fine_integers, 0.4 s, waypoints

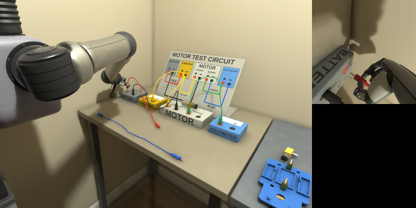R 602 195 83, 85 -24 -46, 28 96 0, 2, tips 15 27 90, 16 46 92, 6 38 53, -8 36 47. Base. Camera -87 -581 404, 71 58 -39, 64 -77 1
60231,19478,8285,2872,20383,-1715,232,1539,2715,9027,1553,4610,9187,567,3804,5281,-825,3581,4655,0,0,0

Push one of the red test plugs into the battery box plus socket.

59771,19395,7166,2685,19770,-1973,0,1648,4087,8312,1869,3218,8242,566,3706,5371,-822,3538,4689,-2,55,1
